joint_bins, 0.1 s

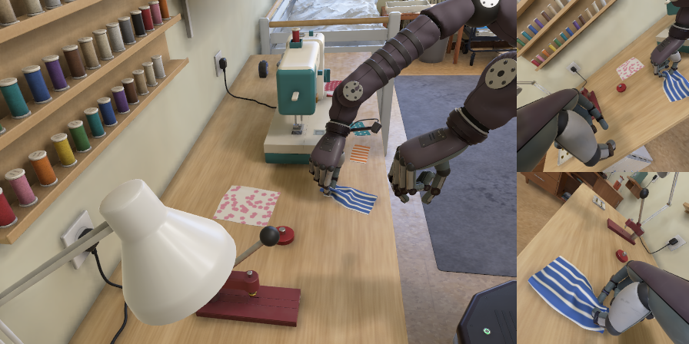R joints 1 56 13 75 1 33 -67, 706 -74 14, 4 -5 -100, 38 92 -3, 0, tips 15 31 139, 15 55 139, 7 35 73, -9 34 64, -22 33 57. L joints 67 61 99 134 -105 80 69, 544 203 203, 0 0 -100, -100 0 0, 8, tips 15 -24 139, 15 -60 141, 7 -35 80, -9 -32 70, -22 -32 62. Torso joints 462. Camera 677 841 674, 20 -81 -55, -98 -19 -8

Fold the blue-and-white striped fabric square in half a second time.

130 127 130 128 129 128 127 2 128 129 128 128 126 127 128 128 128 128 128 128 128 128 128 128 128 128 128 128 128 128 18 128 128 128 128 128 128 128 128 128 128 128 128 128 128 128 128
